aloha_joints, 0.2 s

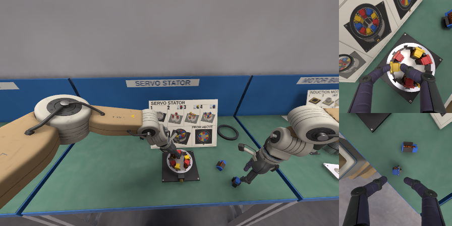R joints 112 57 -125 125 -63 -2 -163, 326 -327 121, 8 10 -99, 74 -67 -1, 37, tips 0 -27 146, 0 27 146. L joints 93 -4 -115 76 -45 -7 -147, 464 -37 86, 30 -31 -90, -75 -66 -2, 17, tips 0 17 145, 0 -17 146. Torso joints 549. Base. Head -1 37. Camera 106 -5 613, 80 -2 -60, -2 -100 0
[1.620, -0.070, -2.005, 1.331, -0.792, -0.128, -2.568, 0.13, 0.000, 0.017, 0.145, 0.000, -0.017, 0.146, 1.962, 0.991, -2.177, 2.188, -1.103, -0.029, -2.838, 0.30, 0.000, -0.027, 0.146, 0.000, 0.027, 0.146, 0.549, 0.000, 0.000, 0.000, -0.023, 0.640]

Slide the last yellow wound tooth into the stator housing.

[1.608, -0.074, -2.013, 1.320, -0.782, -0.133, -2.575, 0.01, 0.000, -0.013, 0.127, 0.000, 0.027, 0.117, 1.962, 0.991, -2.177, 2.187, -1.103, -0.028, -2.838, 0.30, 0.000, -0.027, 0.145, 0.000, 0.027, 0.146, 0.549, 0.000, 0.000, 0.000, -0.023, 0.640]
